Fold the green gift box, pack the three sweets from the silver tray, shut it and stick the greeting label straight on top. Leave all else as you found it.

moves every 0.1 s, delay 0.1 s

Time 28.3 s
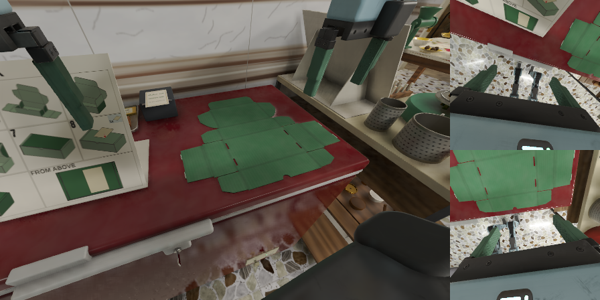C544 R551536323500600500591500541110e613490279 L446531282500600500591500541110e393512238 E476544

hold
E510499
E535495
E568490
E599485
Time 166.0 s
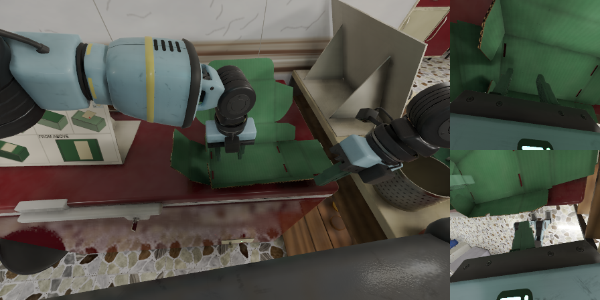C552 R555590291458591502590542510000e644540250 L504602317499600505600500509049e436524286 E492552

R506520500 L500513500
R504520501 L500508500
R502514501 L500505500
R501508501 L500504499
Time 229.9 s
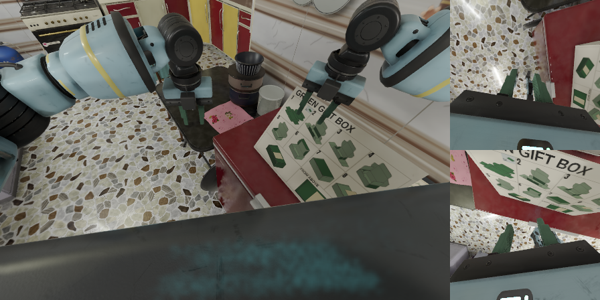C552 R562579336490599505580511441052e626546289 L478586339497600507600502509034e414541295 E492552

R525493492498518504503
R524494493498518504500
R523495495498518504500
R522497495498517504500
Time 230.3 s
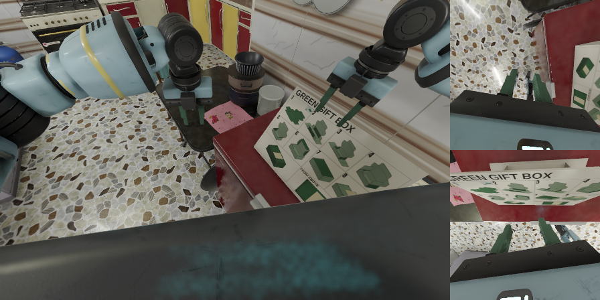C552 R572576333486599505560513421055e633546279 L478586339497600507600502509034e414541296 E492552

R522499496498517503505
R521499496498517503500
R521499496498518504503
R522499496499518504500
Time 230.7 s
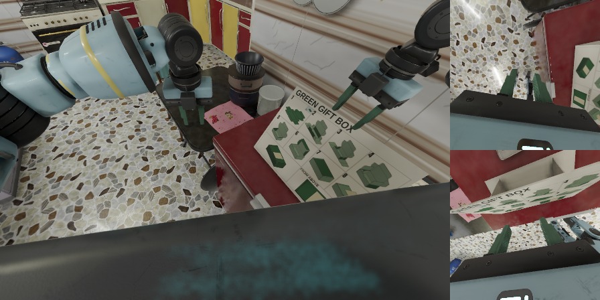C552 R582576331482598507536513408063e638545270 L478587339497600507600502509034e414541295 E492552

R522499496499518503503
R521498496498517503500
R521498497498517504503
R521498497498518504500
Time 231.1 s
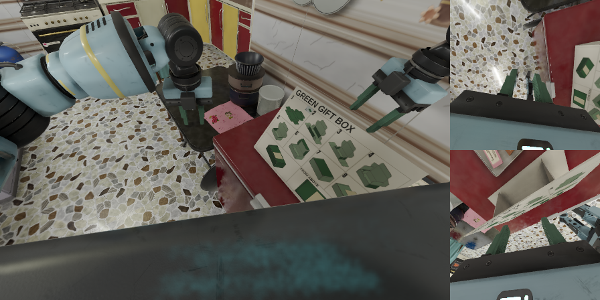C552 R591575329479597510509512401069e642544261 L478587339497600507600502509034e414541295 E492552

R521499497498518504503
R521500497498517503500
R521500497498518503500
R521500498499518504500
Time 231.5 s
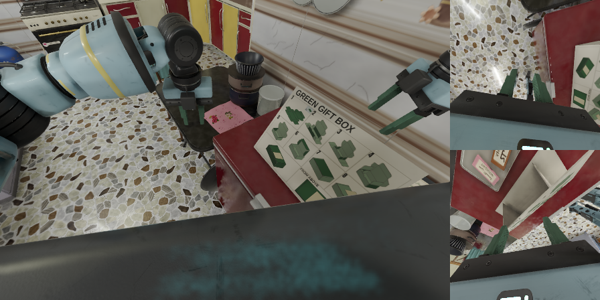C552 R600575328476596513481509402072e644543253 L478586339497600507600502509034e414541295 E492552

R522500498499518504504
R523501499498517503500
R524503500498517503500
R526506502498518504500
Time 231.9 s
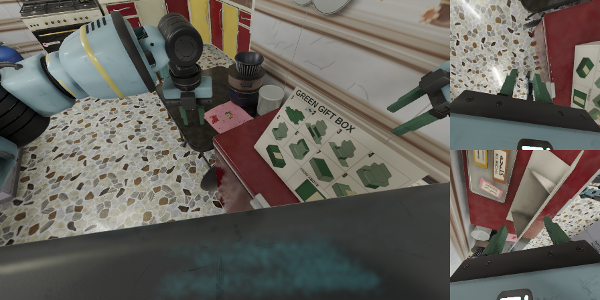C552 R610575327475595517456505411076e646542246 L478586339497600507600502509034e414541296 E492552

R526507503498518504500
R527508504499518503500
R527509505499517503500e501503493
R527511505498517504500
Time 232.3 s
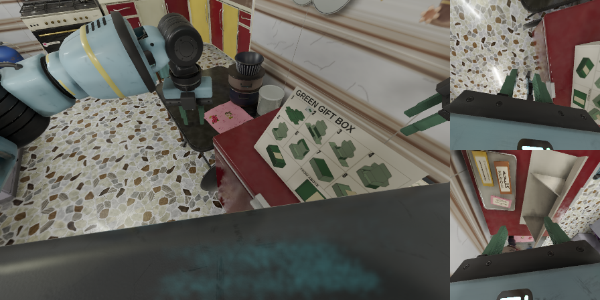C552 R622579329475594522433499426076e646541242 L478586339497600507600502509034e414541295 E492552

R525514505498517504500
R522522505499513502500
R516531505500507500500
R511539504500502500500
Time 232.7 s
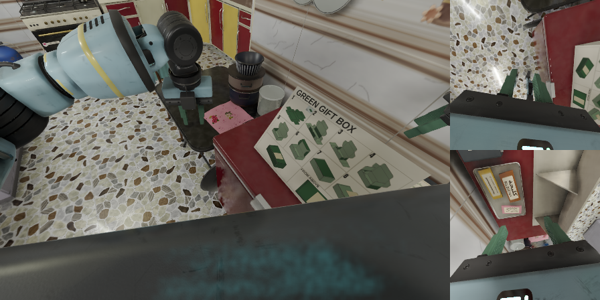C552 R632588331476594525420495440076e646541240 L478586338497600507600503509034e414541295 E492552

R507542504
R506541503
R505537503
R504528502
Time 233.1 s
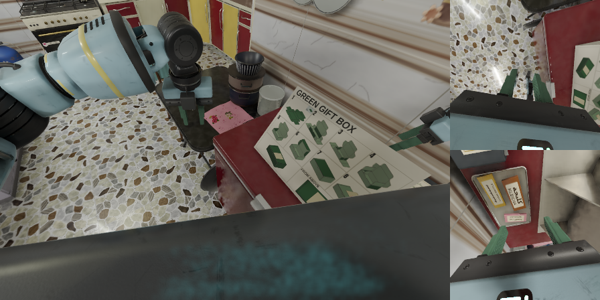C552 R635606332476594525420495440076e646543242 L478586338497600507600503509034e414541295 E492552

R502520502
R501510501
hold
hold
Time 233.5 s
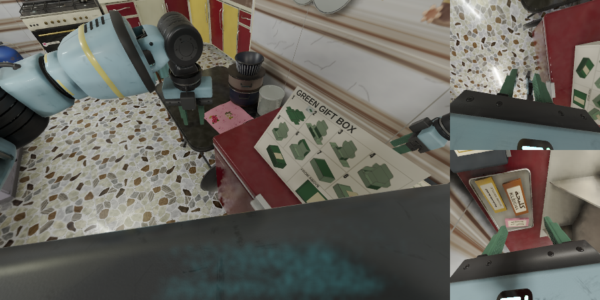C552 R635611333476594525420495440076e646543244 L478586338497600507600503509034e414541295 E492552

hold
hold
R501508502500500500503
R501517504500500499496
R499527506501500499500
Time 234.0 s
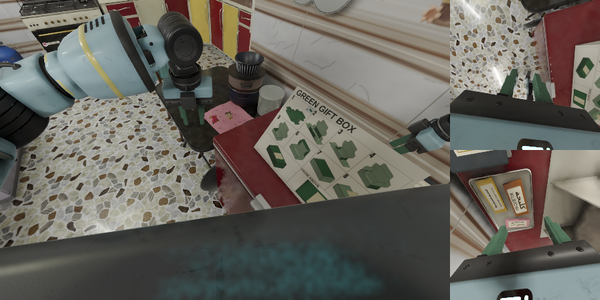C552 R635615333476594525420496440078e646544245 L478586338497600507600503509034e414541295 E492552

R498534508501500499492
R498538508501500498500
R498537509
R499536509501501498500
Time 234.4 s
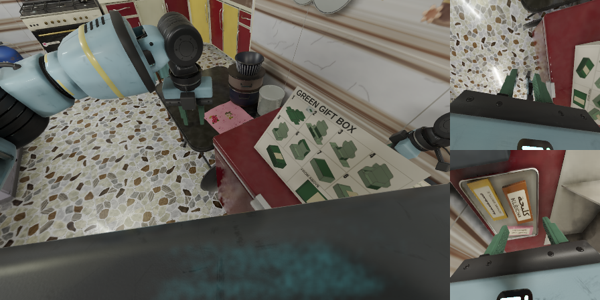C552 R634630337478594526420498440070e645548252 L478586338497600507600503509034e414541295 E492552

R500535509502501498497
R500527506501500499507
R500517504501500499500
R500507502
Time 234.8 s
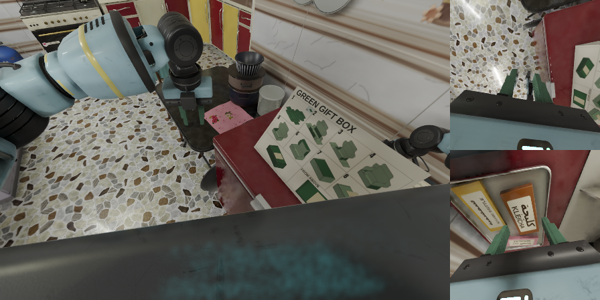C552 R634642340480594528420500440067e643553258 L478586338497600507600503509034e414541295 E492552

hold
hold
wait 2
R500501500
R500503500
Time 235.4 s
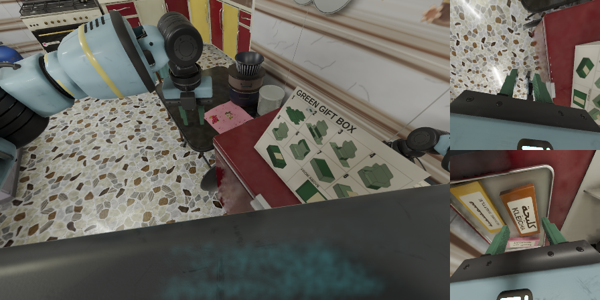C552 R634643340480594528420501440067e643553258 L478586338497600507600503509034e414541295 E492552

R499505500e498499504
R499506500
R500504501
R500509498
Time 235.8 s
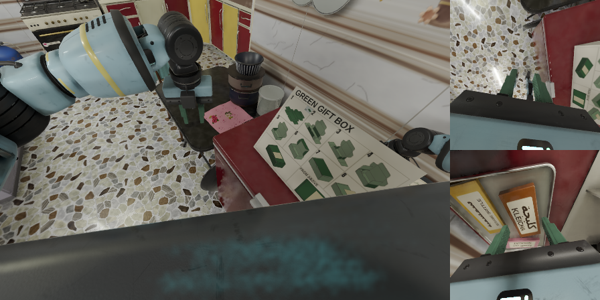C552 R634646341480594528420501440067e642554261 L478587340497600506600503509034e414541296 E492552

R499505501 L500500500
R500504500
R500505499
R500505500
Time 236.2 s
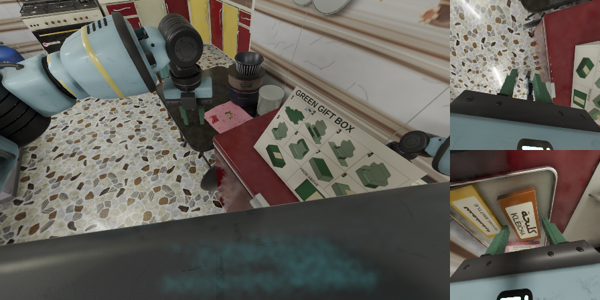C552 R634648341480594528420501440067e642555261 L478587339497600507600503509034e414541296 E492552

R500505500500499500500
R500505500
R500505500
R500505500
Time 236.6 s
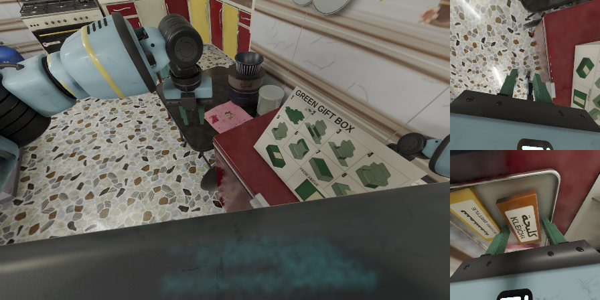C552 R634650341480594528420501439067e641556262 L478587339497600507600503509034e414541296 E492552

R499505500
R500500500
hold
hold
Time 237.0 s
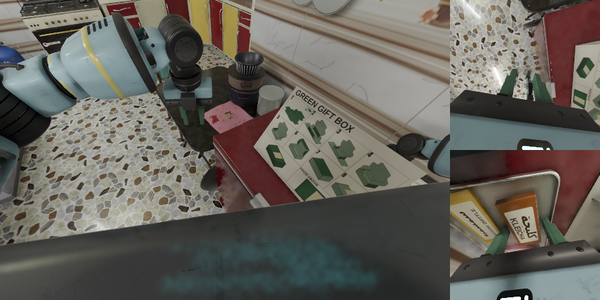C552 R634650341480594527421500439067e641556262 L478587339497600506600503509034e414541296 E492552

hold
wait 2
R500499500
R500498500500500500496
hold
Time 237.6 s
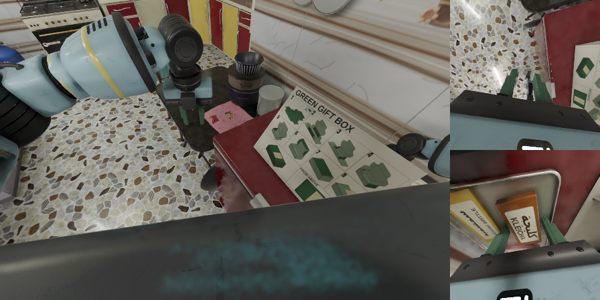C552 R634650341480594528421501439067e641556262 L478587339497600507600503509034e414541296 E492552

R500500500500500500496
hold
R500500500500500501496
hold
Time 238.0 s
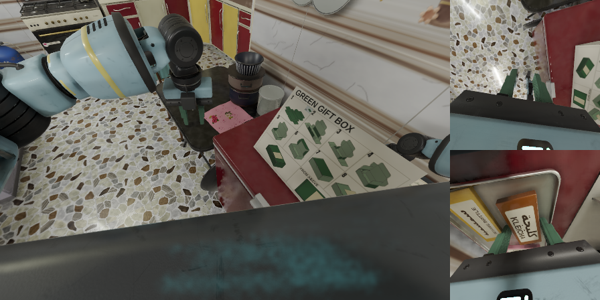C552 R634650341480594528421501439058e641556262 L478587339497600507600503509034e414541296 E492552

R500500500500500500496
hold
hold
hold
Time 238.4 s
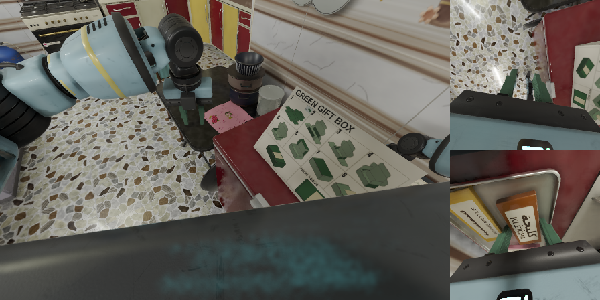C552 R634650341480594528420501439057e641556262 L478587339497600507600503509034e414541296 E492552

R500494500
R499487500
R500480500
R501475500
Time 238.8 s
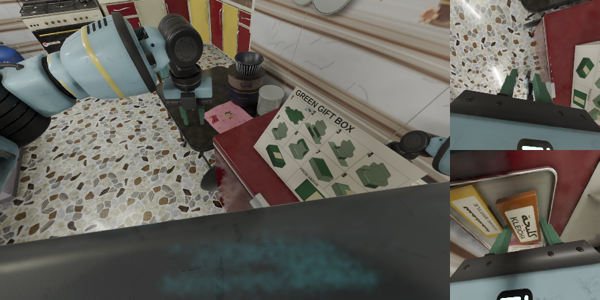C552 R634645341480594528420501439057e642554260 L478587339497600507600503509034e414541296 E492552

R500470499
R500466497500499500500
R500462496500497500500
R499459496500496500500
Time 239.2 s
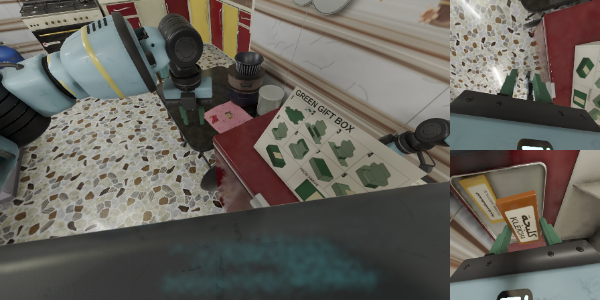C552 R634630340479594528422501438057e644549254 L478587339497600507600503509034e414541296 E492552

R499457494499495500500
R499457493499495501500
R499456492500495501500
R498457493500496500500
